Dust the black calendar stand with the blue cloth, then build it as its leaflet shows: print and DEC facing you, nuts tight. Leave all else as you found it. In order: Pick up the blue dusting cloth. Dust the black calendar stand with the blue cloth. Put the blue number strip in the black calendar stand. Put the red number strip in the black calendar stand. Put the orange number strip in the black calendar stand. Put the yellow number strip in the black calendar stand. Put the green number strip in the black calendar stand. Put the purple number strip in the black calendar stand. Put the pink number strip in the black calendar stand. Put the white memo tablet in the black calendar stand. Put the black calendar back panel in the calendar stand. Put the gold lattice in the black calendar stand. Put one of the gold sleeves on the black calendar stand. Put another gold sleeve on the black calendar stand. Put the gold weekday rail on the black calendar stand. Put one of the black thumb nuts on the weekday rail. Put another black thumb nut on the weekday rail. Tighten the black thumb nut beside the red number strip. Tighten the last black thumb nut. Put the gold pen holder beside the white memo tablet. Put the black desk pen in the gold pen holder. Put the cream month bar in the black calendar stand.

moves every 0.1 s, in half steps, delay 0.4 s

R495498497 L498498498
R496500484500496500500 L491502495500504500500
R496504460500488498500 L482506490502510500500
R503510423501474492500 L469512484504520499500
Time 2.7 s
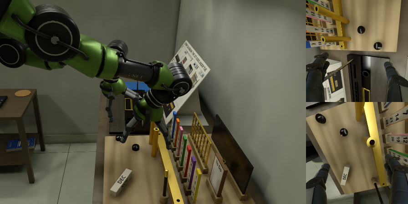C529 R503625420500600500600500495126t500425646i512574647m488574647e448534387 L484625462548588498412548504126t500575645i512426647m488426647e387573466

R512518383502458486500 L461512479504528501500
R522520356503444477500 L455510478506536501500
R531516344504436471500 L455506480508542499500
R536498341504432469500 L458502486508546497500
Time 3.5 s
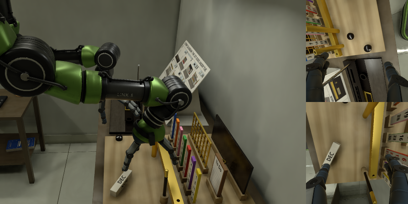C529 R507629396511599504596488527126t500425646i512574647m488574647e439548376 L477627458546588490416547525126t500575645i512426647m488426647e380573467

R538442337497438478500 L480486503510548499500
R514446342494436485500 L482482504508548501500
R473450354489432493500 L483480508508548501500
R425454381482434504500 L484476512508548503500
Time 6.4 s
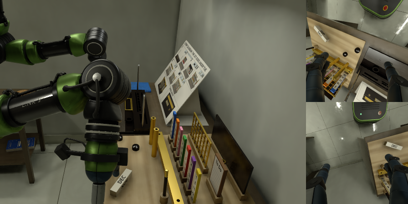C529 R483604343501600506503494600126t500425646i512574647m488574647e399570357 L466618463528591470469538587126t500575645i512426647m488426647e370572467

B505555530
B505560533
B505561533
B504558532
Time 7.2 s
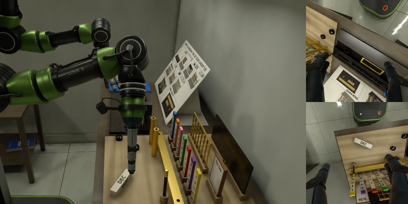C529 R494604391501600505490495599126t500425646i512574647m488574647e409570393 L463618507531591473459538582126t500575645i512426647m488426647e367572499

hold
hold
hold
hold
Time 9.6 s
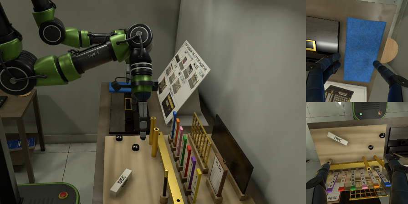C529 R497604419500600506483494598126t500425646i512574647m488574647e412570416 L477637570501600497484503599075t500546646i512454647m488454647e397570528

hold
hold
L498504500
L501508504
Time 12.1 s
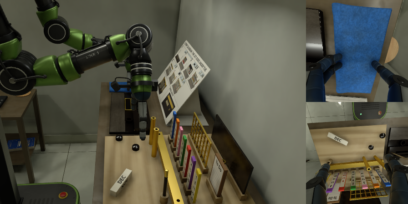C529 R497604419500600506483494598126t500425646i512574647m488574647e412570416 L478647572500600500486500599069t500543645i512457646m488458646e401569529

L498502498
L498504498t500495500i500505500m500505500
Lt500495500i500505500m500505500
Lt500495500i500505500m500505500
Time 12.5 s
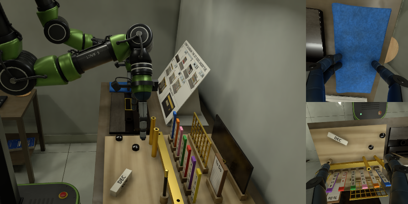C529 R497604419500600506483494598126t500425646i512574647m488574647e412570416 L478647572500600500486500599069t500543645i512458646m488457646e401569529

Lt500495500i500505500m500505500
L496504501t500495500i500505500m500505500
Lt500495500i500505500m500505500
Lt500495500m500505500
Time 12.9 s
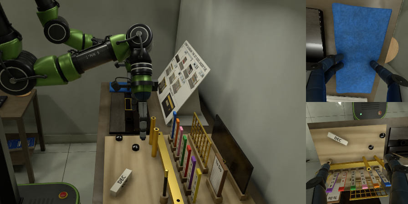C529 R497604419500600506483494598126t500425646i512574647m488574647e412570416 L478648572500600500486500599061t500539645i512461646m488462646e401569529

Lt500495500i500505500m500505500
Lt500495500m500505500
Lt500495500i500504500m500505500
Lt500495500i500504500m500505500
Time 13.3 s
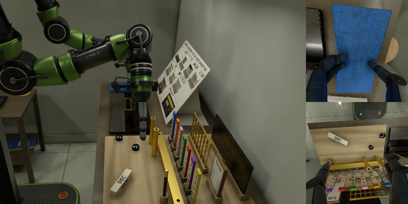C529 R497604419500600506483494598126t500425646i512574647m488574647e412570416 L478648572500600500486500599051t500534645i512466646m488466646e401569529

L498506498t500495500i500504500m500505500
Lt500495500i500504500m500505500
L498504498t500495500i500504500m500505500
Lt500495500i500504500m500505500
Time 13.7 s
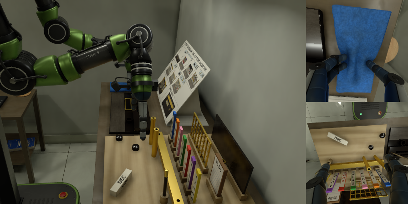C529 R497604419500600506483494598126t500425646i512574647m488574647e412570416 L478648572500600500486500599043t500530646i512469646m488470646e401569529

Lt500495500i500504500m500505500
Lt500495500i500504500m500505500
Lt500495500i500504500m500505500
Lt500495500i500504501m500505500
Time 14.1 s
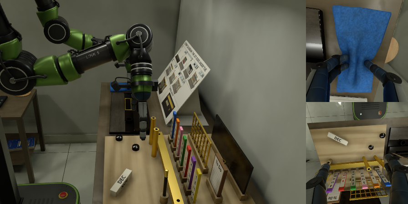C529 R497604419500600506483494598126t500425646i512574647m488574647e412570416 L478648572500600500486500599033t500524646i512473646m488475646e401569529

Lt500495500i500504501m500505500
Lt500495500i500504500m500505500
Lt500494500i500505500m500505500
Lt500494500i500505500m500506500
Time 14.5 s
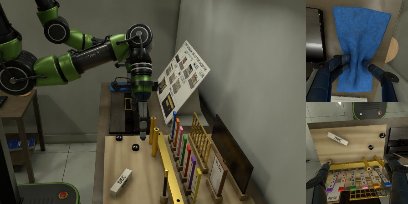C529 R497604419500600506483494598126t500425646i512574647m488574647e412570416 L479648572500600500486500599026t500520646i512477646m488479647e401569529

Lt500499499i500505500
Li500506500m500507499
Li500506500m500507499
L496504501i500506499m500507499
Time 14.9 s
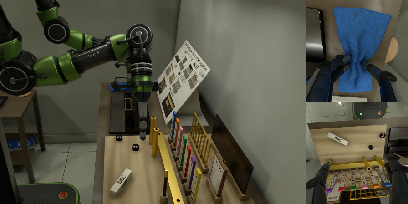C529 R497604419500600506483494598126t500425646i512574647m488574647e412570416 L479647572501600500486500599019t500517646i512480647m488482647e401569529

Li500507499m500501499
Lt500499499i500507499
Lt500499500
Li500502499m500502499
Lt500485494i500511495m500512496
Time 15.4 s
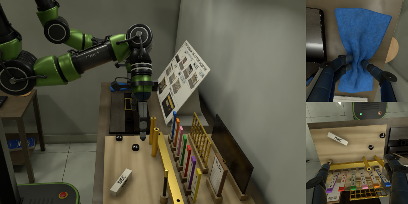C529 R497604419500600506483494598126t500425646i512574647m488574647e412570416 L479647572501600500486500599015t500518646i512485647m488486647e401569529

Lt500474486i500520490m500521491
Lt500468481i500525487m500525488
hold
Lt500472484
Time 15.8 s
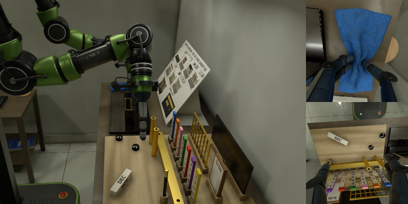C529 R497604419500600506483494598126t500425646i512574647m488574647e412570416 L479647572500600500486500599015t500518646i512487647m488485646e401569529

Li500522489
L498492500
L498472500
L495444497
L492418485
L485408468
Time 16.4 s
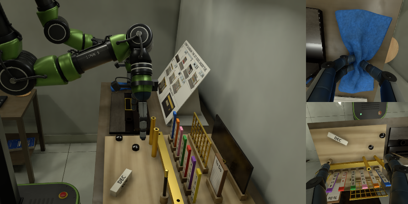C529 R497604419500600506483494598126t500425646i512574647m488574647e412570416 L478648572500600500486500599007t500514644i512490645m488490645e401569529

L473424439
L461452413498502502500
L453480394
L452500390
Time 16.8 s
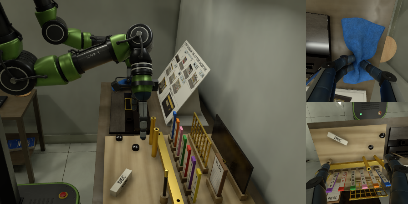C529 R497604419500600506483494598126t500425646i512574647m488574647e412570416 L478638571501600500486500599006t500514644i512490645m488491645e398570527

L458522403498502500500
L467542424
L479556452
L488558473
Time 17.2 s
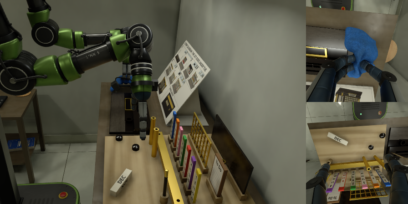C529 R497604419500600506483494598126t500425646i512574647m488574647e412570416 L472632558500600500487500599006t500514644i512490645m488491645e391571524

L494542489
hold
L498508498500502500500
hold
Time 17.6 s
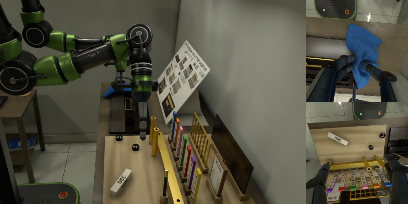C529 R497604419500600506483494598126t500425646i512574647m488574647e412570416 L468638547500600500488500599006t500514644i512490645m488491645e384572521

hold
hold
hold
L500500500
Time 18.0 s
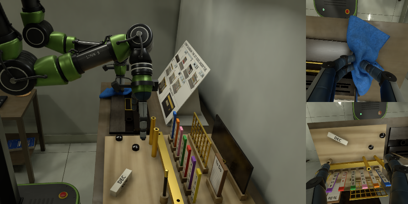C529 R497604419500600506483494598126t500425646i512574647m488574647e412570416 L467642546500600499488501599006t500514644i512490645m488491645e385572521

L502502500502502500500
L502504500
L500508500
L500508500
L498510500
L498510500
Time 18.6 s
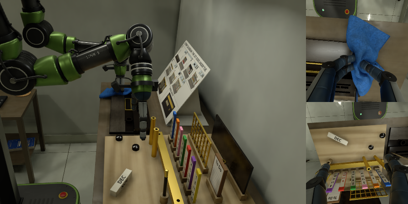C529 R497604419500600506483494598126t500425646i512574647m488574647e412570416 L468643546500600500489500599006t500514644i512490645m488491645e385572521

L498510500
L498510500
L498498500
hold
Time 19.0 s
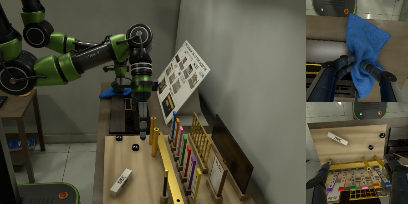C529 R497604419500600506483494598126t500425646i512574647m488574647e412570416 L468644546500600500489500599006t500514644i512490645m488491645e385572521

hold
hold
hold
hold
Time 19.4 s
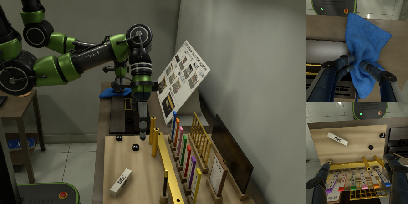C529 R497604419500600506483494598126t500425646i512574647m488574647e412570416 L468644546500600501489499599006t500514644i512490645m488491645e385572521

L496500499
L484502498
L471502496
L462504489
L463502481
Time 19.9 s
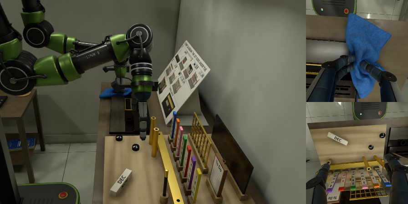C529 R497604419500600506483494598126t500425646i512574647m488574647e412570416 L468644546500600500489500599006t500514644i512490645m488491645e385572521

L475502463
L492502445
L503504419
L510504400
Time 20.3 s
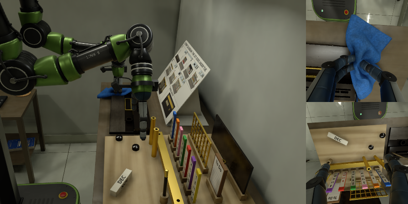C529 R497604419500600506483494598126t500425646i512574647m488574647e412570416 L464644545500600500489500599006t500514644i512490645m488491645e382573521

L512502381
L512502371
L514502367
L513502365
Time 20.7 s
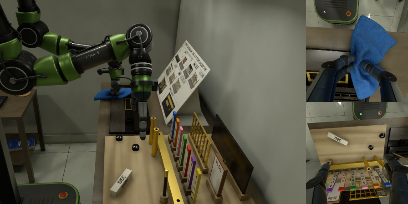C529 R497604419500600506483494598126t500425646i512574647m488574647e412570416 L463644537500600501489499599006t500514644i512490645m488491645e380573521

L513502365
L513504363
L513504363
L513502363
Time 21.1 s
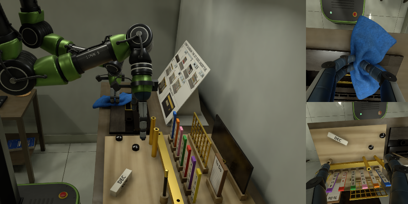C529 R497604419500600506483494598126t500425646i512574647m488574647e412570416 L465644517500600501489499599006t500514644i512490645m488491645e384572519

L511502365
L512502369
L508502386
L507502404
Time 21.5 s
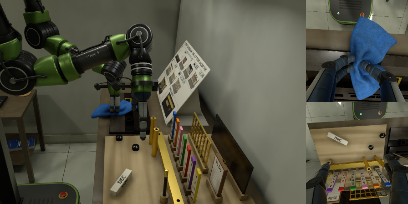C529 R497604419500600506483495598126t500425646i512574647m488574647e412570416 L468644494500600501489499599006t500514644i512490645m488491645e394571512

L505502423
L507502434
L516502455
L527502476
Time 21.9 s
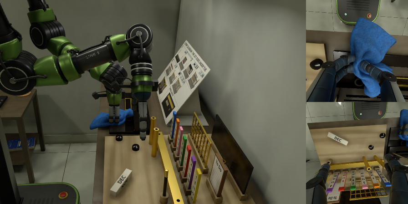C529 R497604419500600506483494598126t500425646i512574647m488574647e412570416 L469644477500600501489499599006t500514644i512490645m488491645e400568505

L531502492
L526502498
L504502499
L484502498
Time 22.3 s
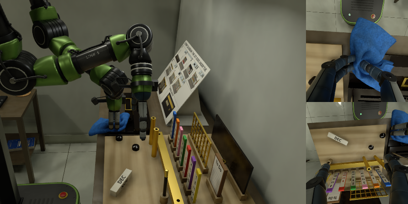C529 R497604419500600506483494598126t500425646i512574647m488574647e412570416 L471644468500600501489499599006t500514644i512490645m488491645e406565499

L476502499
hold
L498502502
L517502504
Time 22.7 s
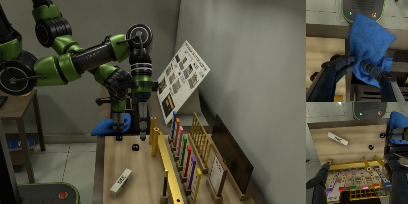C529 R497604419500600506483494598126t500425646i512574647m488574647e412570416 L474644467500600501489499599006t500514644i512490645m488491645e409564497

L523502517
L521502531
L507504550
L495502565
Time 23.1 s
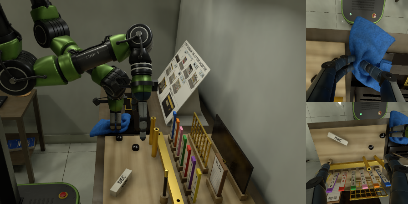C529 R497604419500600506483494598126t500425646i512574647m488574647e412570416 L473644467500600501489499599006t500514644i512490645m488491645e407564498

L486502587
L483502607
L483502626
L485504635
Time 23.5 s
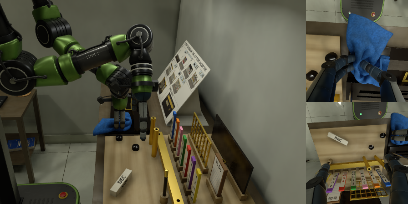C529 R497604419500600506483494598126t500425646i512574647m488574647e412570416 L476644471499600500489500599006t500513643i512490645m488491645e409564499

L485504637
L483504636
L481502636
L481502636
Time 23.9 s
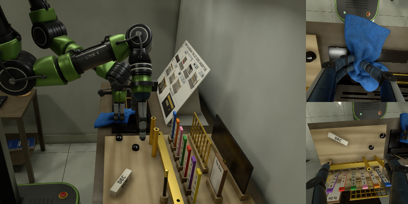C529 R496604418500600506483494598126t500425646i512574647m488574647e412570416 L473644487500600500489500599006t500513643i512490645m488491645e402568507

L481502636
L481502636
L482504634
L484504630
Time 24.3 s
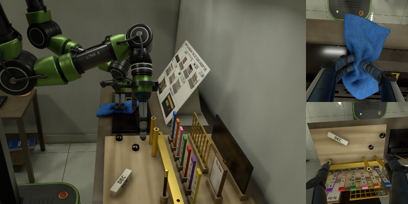C529 R497604419500600506483494598126t500425646i512574647m488574647e412570416 L472644508499600500489500599006t500513643i512490645m488491645e394571515

L486504615
L487502597
L482502573
L475504552
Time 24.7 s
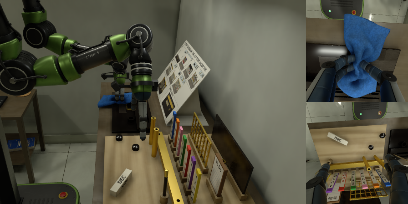C529 R497604419500600506483494598126t500425646i512574647m488574647e412570416 L469644528499600500489500599006t500513643i512490645m488491645e387572519

L466504533
L465502521
L475502522
L490502528
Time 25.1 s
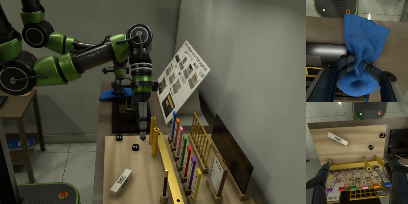C529 R497604419500600506483494598126t500425646i512574647m488574647e412570416 L467644543500600500489500599006t500513643i512490645m488491645e385572521

L500502526
hold
hold
L501502504
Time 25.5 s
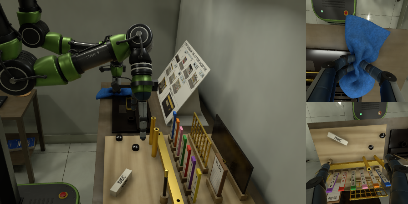C529 R497604419500600506483494598126t500425646i512574647m488574647e412570416 L463644548500600500489500599006t500513643i512490645m488491645e380573521

hold
hold
L502502488
L507502461500498500500
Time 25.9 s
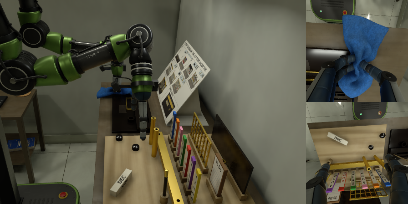C529 R497604419500600506483494598126t500425646i512574647m488574647e412570416 L463644550500600500489500599006t500513643i512490645m488491645e381573521

L513502432
L517502405500496498500
L519504394
L521502394
L524502400498498500500
